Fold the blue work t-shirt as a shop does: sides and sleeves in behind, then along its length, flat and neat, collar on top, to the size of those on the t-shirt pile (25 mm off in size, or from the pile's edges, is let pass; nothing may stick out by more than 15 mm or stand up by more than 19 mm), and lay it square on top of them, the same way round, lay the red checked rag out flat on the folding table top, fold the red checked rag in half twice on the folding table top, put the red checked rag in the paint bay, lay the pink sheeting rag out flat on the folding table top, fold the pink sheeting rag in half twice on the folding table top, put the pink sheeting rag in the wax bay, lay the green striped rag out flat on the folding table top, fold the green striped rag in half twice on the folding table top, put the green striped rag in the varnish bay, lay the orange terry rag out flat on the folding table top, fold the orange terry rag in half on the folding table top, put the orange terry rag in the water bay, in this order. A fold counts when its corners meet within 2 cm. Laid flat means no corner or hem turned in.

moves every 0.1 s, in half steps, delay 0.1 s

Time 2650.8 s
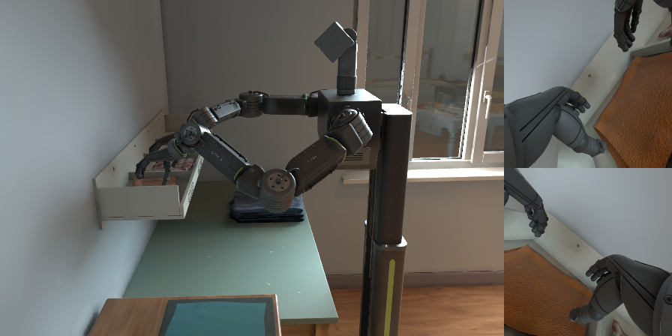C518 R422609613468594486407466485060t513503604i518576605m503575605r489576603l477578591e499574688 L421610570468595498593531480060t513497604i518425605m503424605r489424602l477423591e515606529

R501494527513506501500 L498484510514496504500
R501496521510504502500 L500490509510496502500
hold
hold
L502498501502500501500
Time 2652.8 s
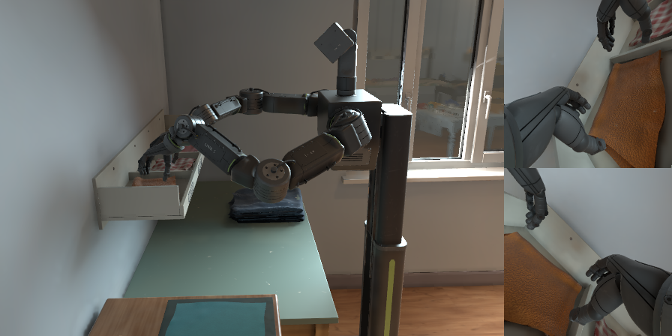C518 R422608617466594495407466485060t513503604i518576605m503575605r489576603l477578591e499572688 L424608574479597490585513449055t513494604i518427605m503427605r489426602l477425592e512597529

L515502505485532491500e493466497
L515502505485532491500e495470497
L515502505486534493500e494474499
L515504505487536494500e496478498
L516504503489536495500e497476496
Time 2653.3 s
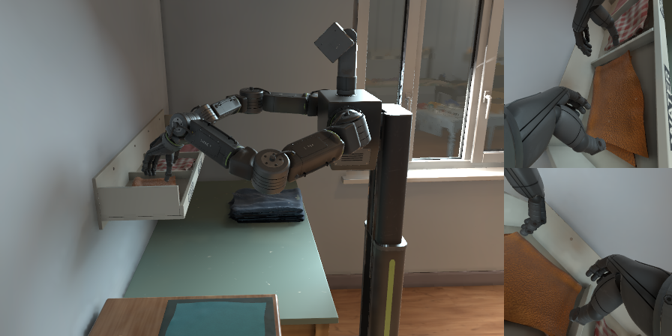C518 R422608617466594495407466485060t513503604i518576605m503575605r489576603l477578591e499572688 L426609574481597485573503431055t513494604i518427605m503427605r489426602l477425592e511591527

L517504501493536497500e501480494
L518504500495536497500
L517502501498538499500
L515502500498538499500
L515502500500538500500
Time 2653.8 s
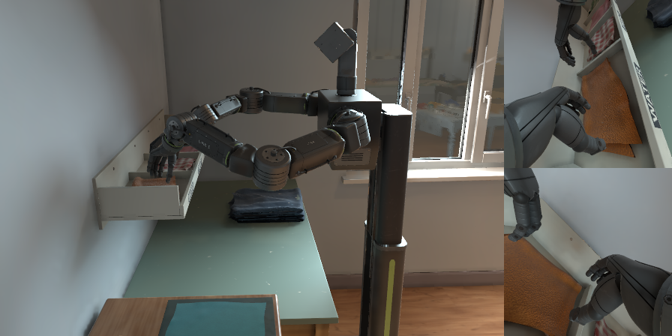C518 R422608617466594495407466485060t513503604i518576605m503575605r489576603l477578591e499572688 L429610575479597486552499415055t513494604i518427605m503427605r489426602l477425592e512589526

L513504500499538502500e498492499
L515504500499538502500e499486497
L513502500501538503500e498486499
L514504498501538503500e497488501
L513504500501538503500e496488503
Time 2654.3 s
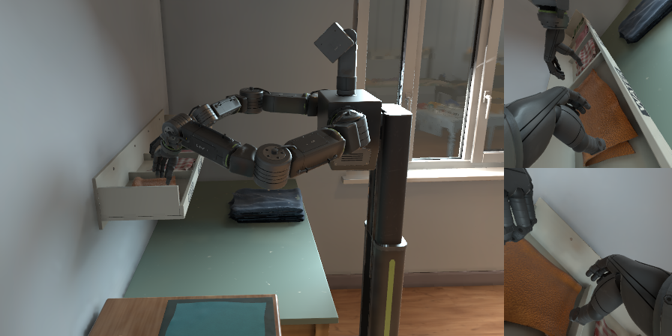C518 R422608617466594495407466485060t513503604i518576605m503575605r489576603l477578591e499572688 L432611574474596494524500403055t513494604i518427605m503427605r489426602l477425592e512587525

L513506500501538503500e496484503
L513506500501538503500e496486505
L513506500501538503500e492482507
L516510499501536503500e496484505
L517518497503534504500e496490503
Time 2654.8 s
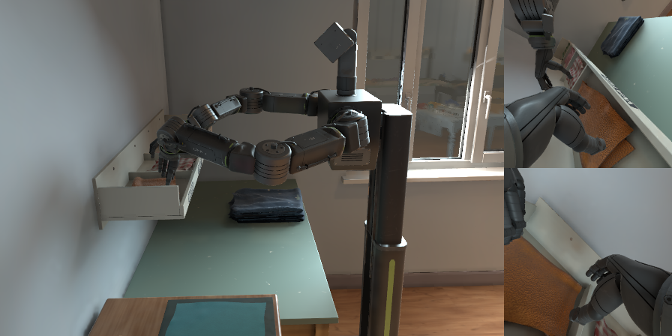C518 R422608617466594495407466485060t513503604i518576605m503575605r489576603l477578591e499572688 L434613574472596501500501400055t513494604i518427605m503427605r489426602l477425592e512584524

L517528497501528503500e499498502
L513538495
L508542497
L505544498500502500500
L503536499
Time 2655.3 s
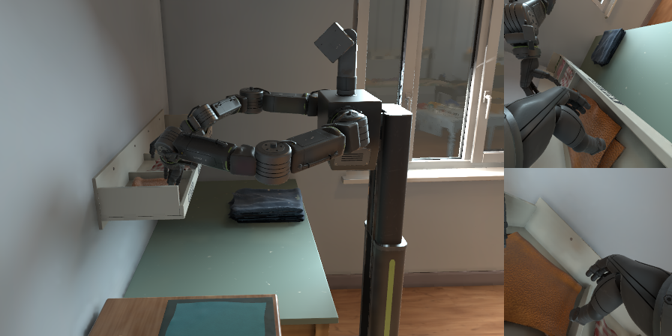C518 R422608617466594495407466485060t513503604i518576605m503575605r489576603l477578591e499572688 L436621573471596505487501401055t513494604i518427605m503427605r489426602l477425592e512585524

L503526499
L504516500
L504508500
hold
hold
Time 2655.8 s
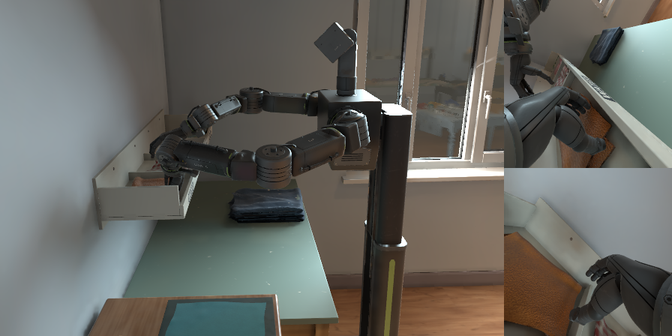C518 R422608617466594495407466485060t513503604i518576605m503575605r489576603l477578591e499572688 L436625573471596505487501401055t513494604i518427605m503427605r489426602l477425592e513587524

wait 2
L501500503
L502502501
L500504500
L500506500
L500506500
L502506501
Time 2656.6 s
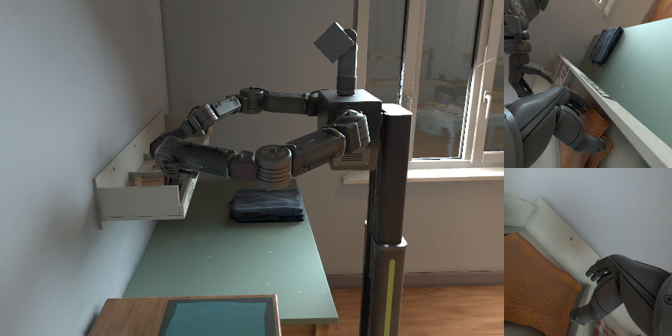C518 R422608617466594495407466485060t513503604i518576605m503575605r489576603l477578591e499572688 L435626573471596505487501401055t513494604i518427605m503427605r489426602l477425592e513588524

L502504501
L502502501
L500500500
L502500501
hold
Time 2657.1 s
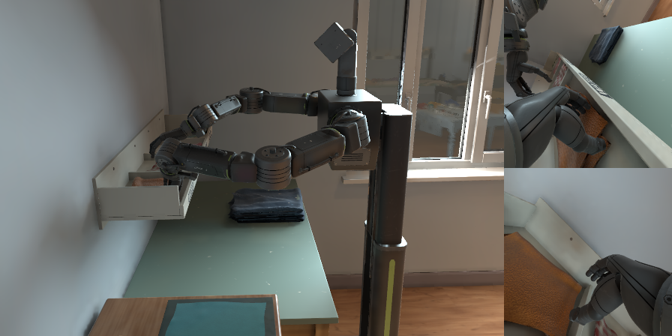C518 R422608617466594495407466485060t513503604i518576605m503575605r489576603l477578591e499572688 L435627572471596505487501401055t513494604i518427605m503427605r489426602l477425592e512588524

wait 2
L504500502
L504504502
hold
L503506504
L503506504
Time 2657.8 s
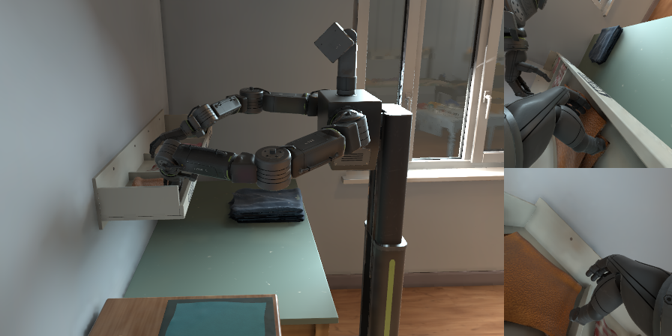C518 R422608617466594495407466485060t513503604i518576605m503575605r489576603l477578591e499572688 L435627572471596505487501401055t512494604i517427605m503427605r489426602l477425592e513589524

hold
hold
L501502503
Lt501500500
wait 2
L502502501500498500500t500494500i501506500m500506500r500505500l500505500
L499502502500494500500t500488500i500512500m500511500r500511500l500510500
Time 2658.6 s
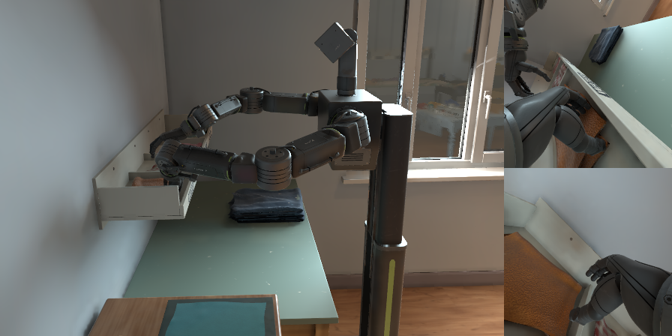C518 R422608617466594495407466485060t513503604i518576605m503575605r489576603l477578591e499572688 L435628572471596505487502401054t512494604i517428605m503428605r489427602l477426592e512589524

L499502502500490500500t501494500i500504500m500501500r500507500l500506500
L499504502500488500500t501486499i500508500m500502500r500506500l500504500
L498504499498486499500t502480496i500511499m500504499r500505500l500504500
L498502499497486501500t502479496i500512499m500507499
L498502499497486501500t502484496i500512498m500508499r500506500l500506500
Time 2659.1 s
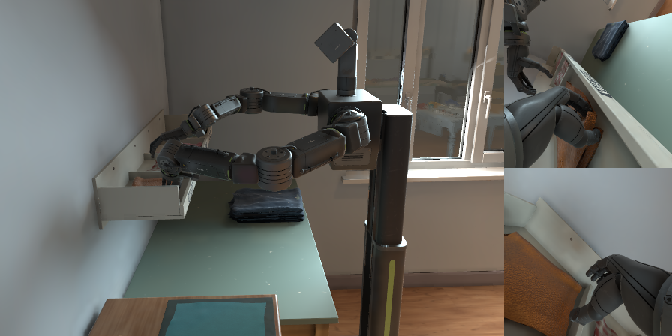C518 R422608618466594495407466485060t513503604i518576605m503575605r489576603l477578591e499572688 L434628572471596503495502400021t513472602i517440605m503437605r489438603l477437592e513589523

L498502499499486502500i500509498m500507499r500506500l500506500
L498502499500486500500t500499500i500505499r500507500l500507500
L498502499500486500500t499505502i500501500m500503500
Lt499507503i500500501m500501501r500504499l500504500
L499502502500494500500t499506502i500499501r500503499
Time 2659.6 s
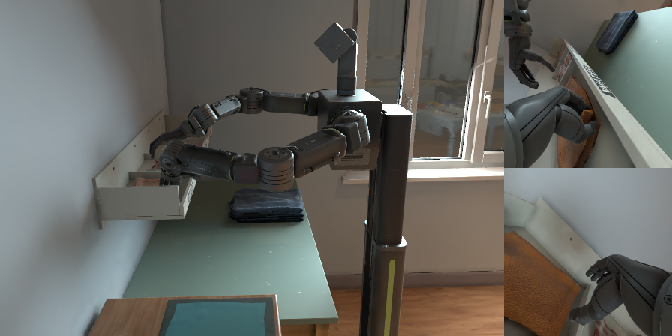C518 R422608617466594495407466485060t513503604i518576605m503575605r489576603l477578591e499572688 L433628572471596500505502400012t513470602i517447604m503444605r489446602l477445592e514589522

Lt499505502r500503500l500503500
hold
Lt500503501i500498501r500502500
Lt500503501
hold
L502498501r500501500l500501500
L502492501r500502500
L502482501
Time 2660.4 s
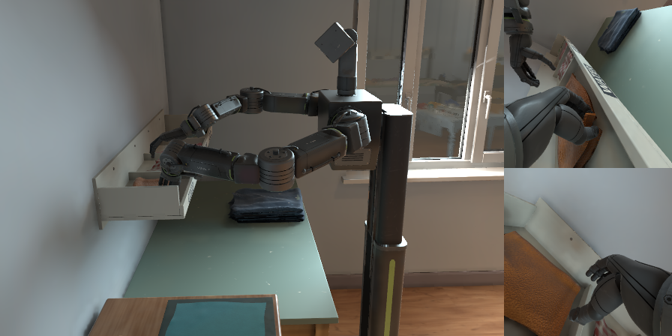C518 R422608617466594495407466485060t513503604i518576605m503575605r489576603l477578591e499572688 L433627572471596500506502400016t512474604i517447604m503444605r489449602l477448592e514589522

L502470501500498500500
L501458503498492499500m500501500
L500454504498486499500
L497458507497476496500
L494466508497470496500
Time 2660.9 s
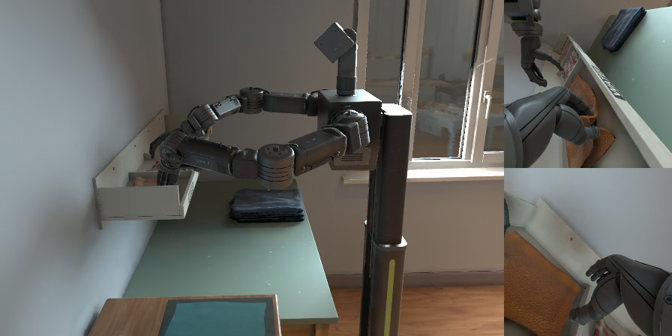C518 R422608617466594495407466485060t513503604i518576605m503575605r489576603l477578591e499572688 L432620572472596497513501401018t513475604i517446605m503445605r489450602l477448592e514585522

L494474508498466495500
L495478506500464496500t500503500i501497500m500498500r501493500l500492500
L493480506500462496500t500507500i501493500m500494500r500488500l500491500
L504502502499508502500
L508506502l500494500
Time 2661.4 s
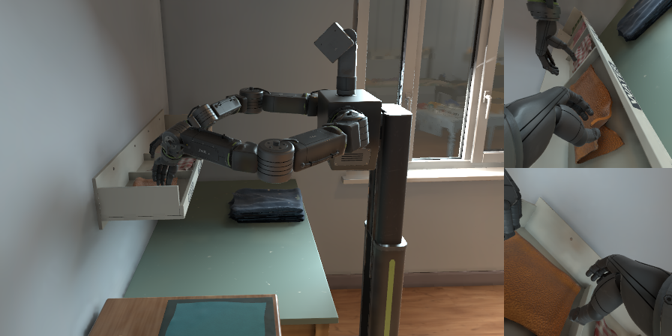C518 R422608617466594495407466485060t513503604i518576605m503575605r489576603l477578591e499572688 L431617573475597492530499404029t512481604i518440605m503440605r489440602l477440592e514583522

Lr500498500
hold
L504500502
hold
L504496502t500504500i500496500m500495500r500495500l500496500
L502492501t500507500i500494500m500493500r500493500l500493500
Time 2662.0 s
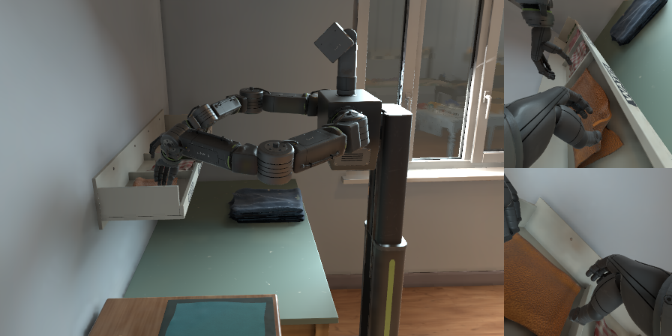C518 R422608617466594495407466485060t513503604i518576605m503575605r489576603l477578591e499572688 L432618572474596493524499403035t512484604i518437605m503437605r489436602l477435592e514584522

L503486499
L503478499
L503470499
L503462499500498500500
L500456500504494502500
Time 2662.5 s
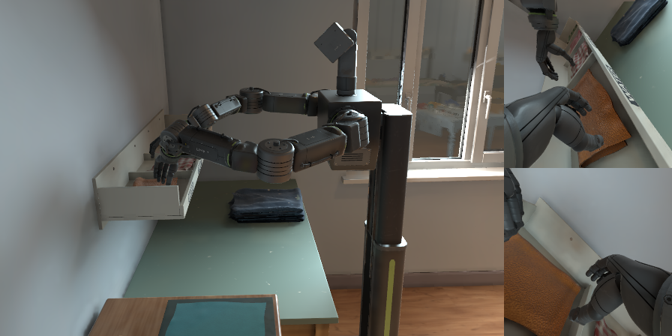C518 R422608617466594495407466485060t513503604i518576605m503575605r489576603l477578591e499572688 L431613572474596493524500403044t512489604i518433605m503432605r489432602l477430592e514582522

L497460501508484502500
L495466502513474501500
L493474501515468500500
L492480503514466502500
L494486504514466502500e510494489
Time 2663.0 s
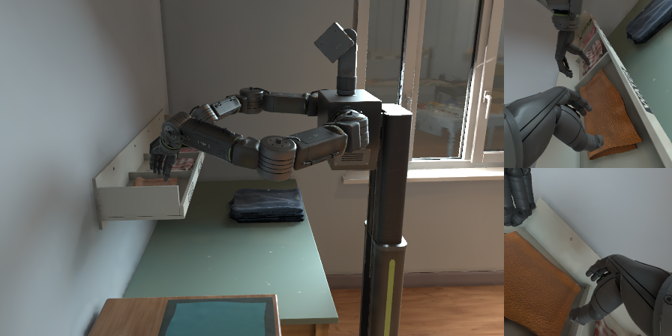C518 R422608617466594495407466485060t513503604i518576605m503575605r489576603l477578591e499572688 L430607572474597497542508410044t512489604i518433605m503432605r489432602l477430592e515581520

L493488506514466502500
L494490504516466503500
L495492506517466501500
L495494506517466501500
L495496506517466501500
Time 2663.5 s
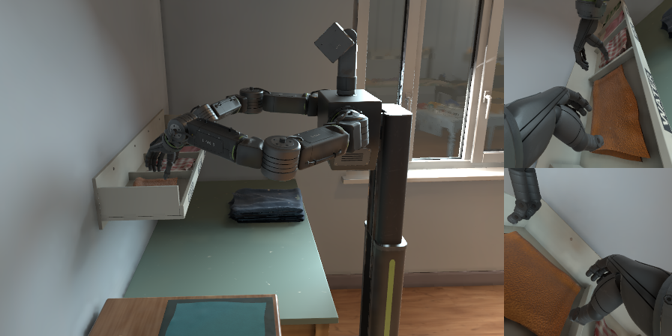C518 R422608617466594495407466485060t513503604i518576605m503575605r489576603l477578591e499572688 L428605572473596501563518424044t512489604i518433605m503432605r489432602l477430592e517580518

L495496506514466502500
L494496508514466502500
L494494508514466502500
L494494508516466503500
L493496506516466503500
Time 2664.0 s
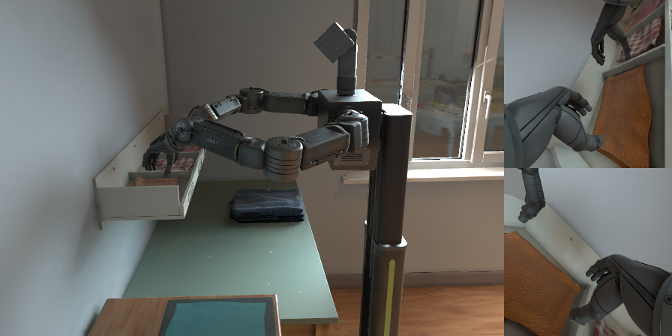C518 R422608617466594495407466485060t513503604i518576605m503575605r489576603l477578591e499572688 L426605573471596504577526442044t512489604i518433605m503432605r489432602l477430592e518580517

L493498506516466503500
L493498506516466503500
L492496507514468502500
L494496508513470501500
L495498506511474501500e491502509
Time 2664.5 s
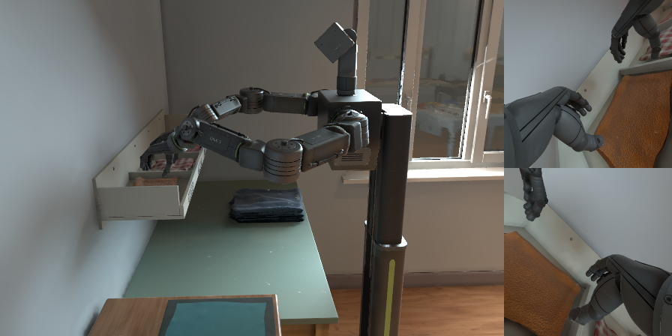C518 R422608617466594495407466485060t513503604i518576605m503575605r489576603l477578591e499572688 L424604574469595508588532465044t512489604i518433605m503432605r489432602l477430592e518582517

L499500506510480502500e496500505
L500498504505486503500
hold
hold
L503498504500500500500
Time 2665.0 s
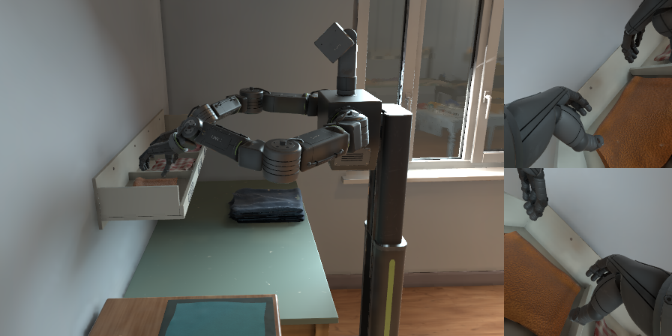C518 R422608617466594495407466485060t513503604i518576605m503575605r489576603l477578591e499572688 L423604574467594509591534475044t512489604i518433605m503432605r489432602l477430592e518582517

hold
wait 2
B500496500
B500485500
B499472500
B498460500
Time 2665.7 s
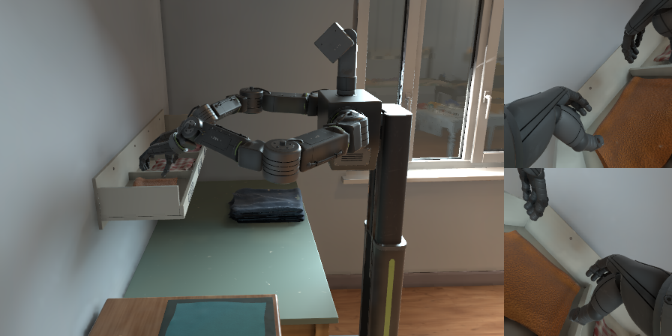C518 R422608621466594495407466485060t513503604i518576605m503575605r489576603l477578591e499572694 L423605578467594509591534476044t512489604i518433605m503432605r489432602l477430592e518582523

B498449500
B498441500
B498437500
B498437500
B498439500
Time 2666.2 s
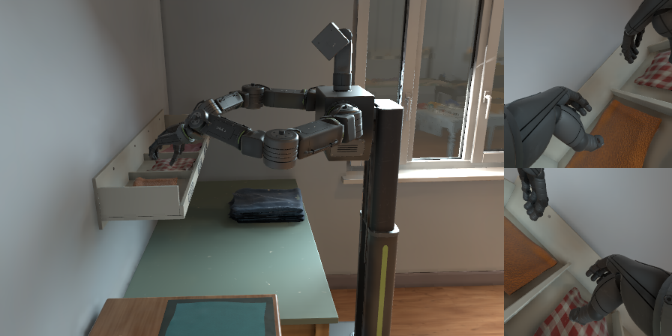C518 R424608654466594495407466485060t513503604i518576605m503575605r489576603l477578591e501572725 L425604611467594509591534475044t512489604i518433605m503432605r489432602l477430592e519582554

L502500496 B498444499
B499452499
B499462500
B499474500
B499487500
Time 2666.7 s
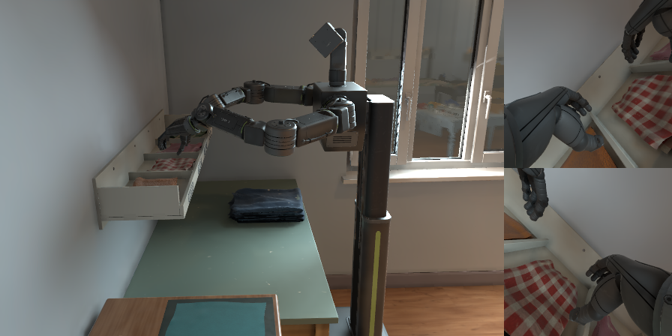C518 R425608678466594494407466485060t513503604i518576605m503575605r489576603l477578591e502572748 L426604634467594508591534475044t512489604i518433605m503432605r489432602l477430592e521582577

hold
hold
hold
hold
hold
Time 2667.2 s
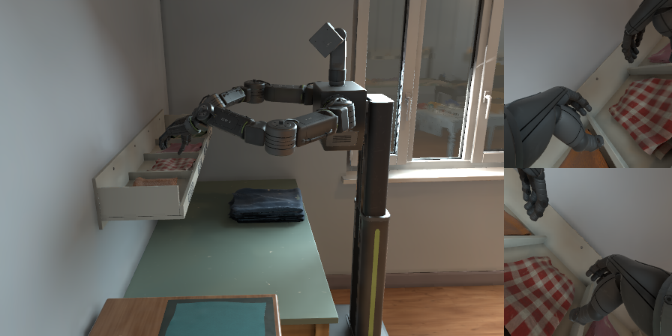C518 R425608677466594495407466485060t513503604i518576605m503575605r489576603l477578591e503572748 L426605634467594509591534475044t512489604i518433605m503432605r489432602l477430592e521582578

hold
hold
hold
hold
hold
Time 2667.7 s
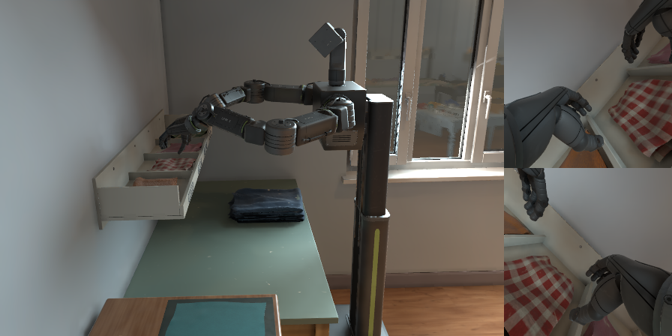C518 R425608678466594495407466485060t513503604i518576605m503575605r489576603l477578591e503572749 L426605635467594509591534475044t512489604i518433605m503432605r489432602l477430592e521582578

hold
hold
R500498509500502500500 L501498503500502500500t500504500i500495500m500496500r500496500l500496500
R498500514 L499500502502506501500t500508500i500491500m500492500r500492500l501495499
R493500523500506500500 L495502502501510503500
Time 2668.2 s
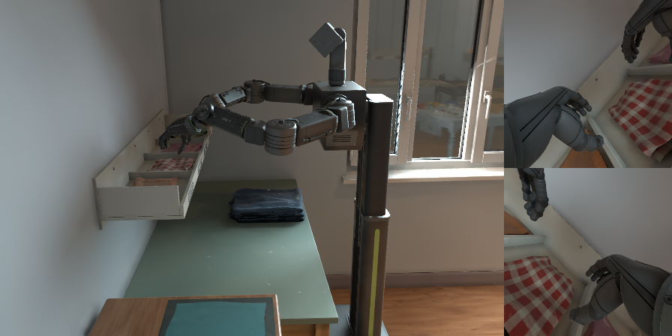C518 R425608679466594495407466486060t513503604i518576605m503575605r489576603l477578591e503572749 L426605635467594509590534474051t512492604i518429605m503429605r489428602l476426592e521582578

R490502531499508502500 L492504503503514504500l500497499
R485502542499512502500 L489506506503520504500
R482504549499514502500 L486506507503524504500
R481504555500514500500 L483506508504526506500l500498499
R479504559502516501500 L482506505504526506500
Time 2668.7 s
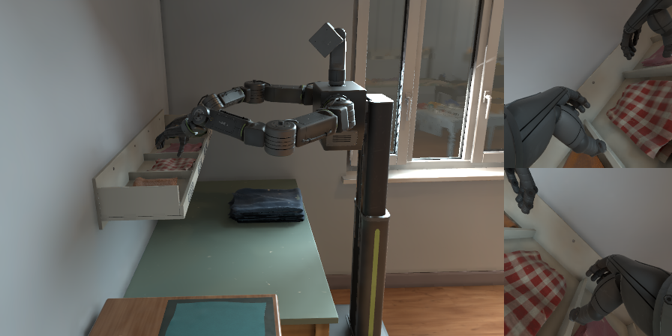C518 R422608685465594497407465492060t513503604i518576605m503575605r489576603l477578591e503573752 L423606635467593515586536464060t512497604i518424605m503424605r489424602l477423591e520583579

R479504559502516501500 L482506505504526506500
R479504554501516503500e504502511 L482506505504526506500
R479504554499514502500e501498507 L482508505504526506500
R477504553499516502500e502502505 L482508505504526506500
R476504555499516502500e499506502 L483506503504526506500
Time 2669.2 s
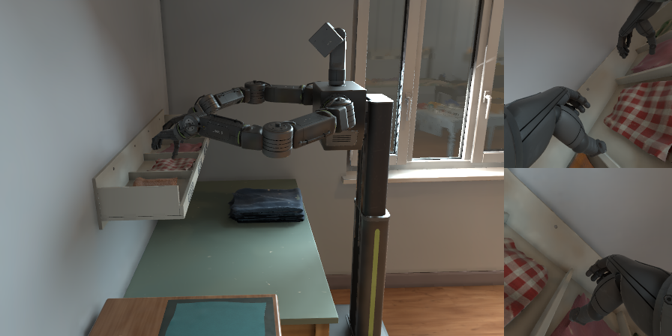C518 R417610697465593501407464502060t513503604i518576605m503575605r489576603l477578591e504573754 L419608636467591524576541450060t512497604i518424605m503424605r489424602l478426592e518586582

R476506555500516500500 L483506503505526504500
R476506557502514501500 L483508503505526504500
R478504556502514501500 L482510505505526504500
R478502556501516503500 L481508507504526506500
R478502556499516502500 L481508507504526506500
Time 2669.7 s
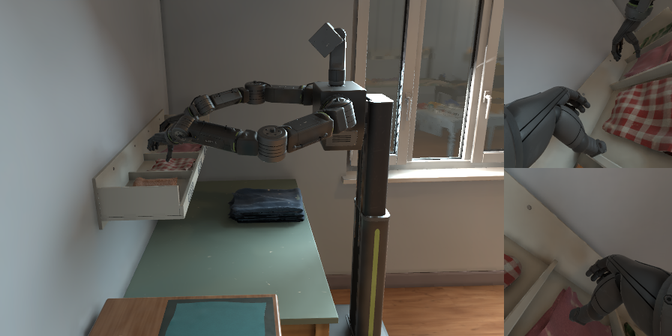C518 R411611708465593505407464512060t513503604i518576605m503575605r489576603l477578591e504575756 L415609637470590533564545438060t512497604i518424605m503424605r489424602l478426592e513590589

R479504554499516502500 L482508505504526506500
R481506551499514502500 L482508505504526506500
R482506547501514503500 L482506505502524505500
R485504542501512503500 L485504504502520505500
R488502534500510500500 L489502504501516503500
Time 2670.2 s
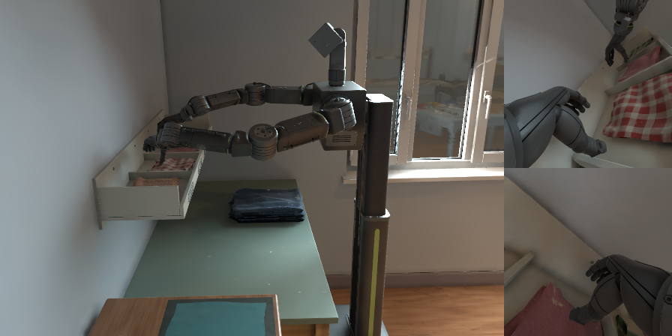C518 R406612719464593509410463523060t513503604i518576605m503575605r489576603l477578591e504576756 L409611638473587541549549428060t512497604i518424605m503424605r489424602l478426592e505589603

R493500525500506500500 L500500504501512503500e463436608
R498498514500504500500 L509500509
hold
hold
hold
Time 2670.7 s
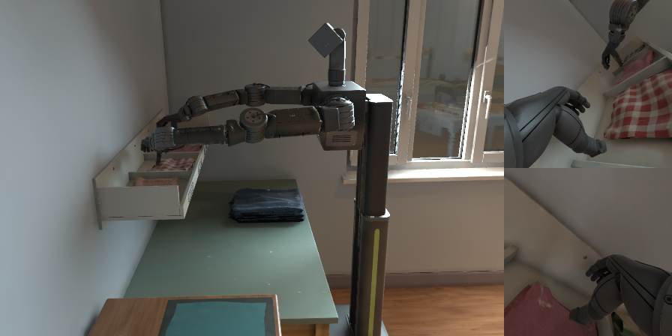C518 R404613722465593510411463526060t513503604i518576605m503575605r489576603l477578591e504576756 L408612639474586543544550426060t512497604i518424605m503424605r489424602l478426592e500580617

hold
hold
hold
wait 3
R504498502
hold
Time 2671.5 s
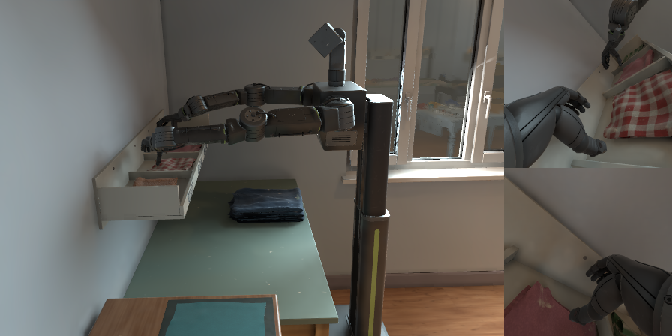C518 R404612722465593510411463526060t513503604i518576605m503575605r489576603l477578591e504576756 L408612639475587543544550425060t512497604i518424605m503424605r489424602l478426592e500580617

hold
hold
R509498500501500498500t500498500i500502500m500503500r500503500l500502499 L510494498500496500500e512540446
R513498500500498496500t500492500i500508500m500509500r500508500l500506497 L521492499500494500500e533572396
R521498497501496489500t500490500i500507501m500510500r500510500l500507497 L537486495500490500500
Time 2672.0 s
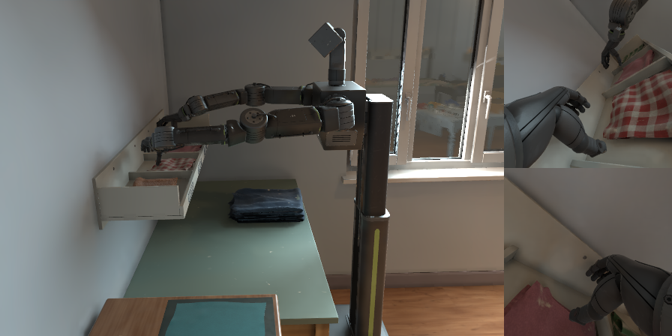C518 R405612723465593510410464525066t512500604i518578605m503578605r489579603l477578591e504576756 L408612639474587542546549426060t512497604i518424605m503424605r489424602l478426592e502585611

R529498494500494485500i500506500l500506497 L554486494498486499500
R537494491500492480500t500497500i500503500l499505498 L565482497499482497500
R543498493499492478500 L571478500499478497500
R546500495498490475500 L572476503499478497500
R546500495499490473500 L572474501499476497500
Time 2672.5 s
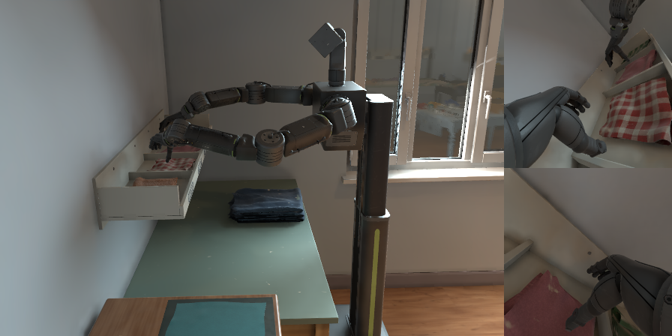C518 R412612721478597509405476521080t512493604i518585606m503585605r489586603l476585587e505575759 L420608637470588536556547432060t512497604i518424605m503424605r489424602l478426592e516593586

R546498491499490473500 L572474498499476497500
R546498491499490473500 L572476498499476497500
R546498491499490473500 L570478497499476497500
R545498493501490474500e499480497 L570478497499476497500
R545498493501490474500e500470496 L570478497499478497500
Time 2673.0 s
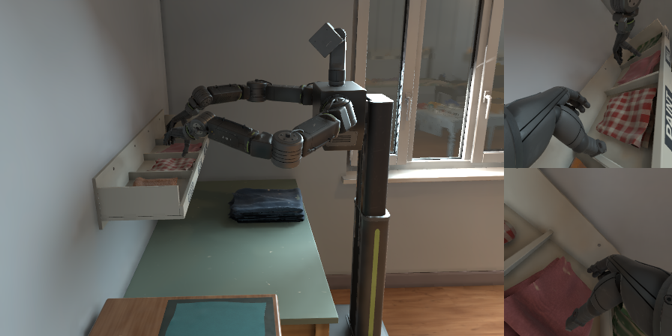C518 R422613719497600508401496513080t512493604i518586605m503585605r489586603l476585587e506572761 L435603636465589528569545443060t512497604i518424605m503424605r489424602l478426592e527589573

R546498491501490474500e501464494 L568476496499476497500
R546498491499490473500e501468494 L568474496497476496500
R545498493499492473500e502468492 L567474498497476496500
R543498493500492476500e500474491 L562476500497478496500
R538498494499492478500e502478492 L553480500499482497500
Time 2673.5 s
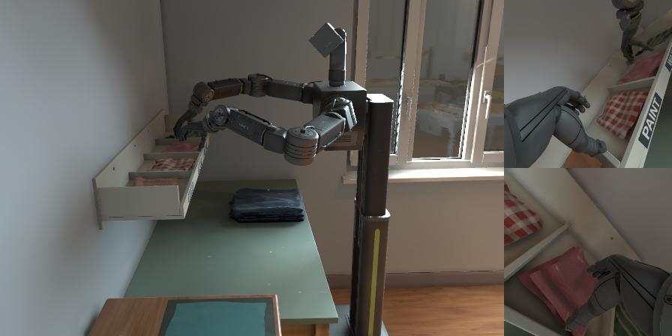C518 R431613717513599509401513507080t512493604i518586605m503585605r489586603l476585587e506565761 L447599635463590522578543454060t512497604i518424605m503424605r489424602l478426592e536585566

R529498496499494484500e501484494 L541484502499486497500
R521500499499496488500e499488493 L530490501499490497500
R513498500501498494500e499492493 L519494502
R508500502e497496492
L505498503
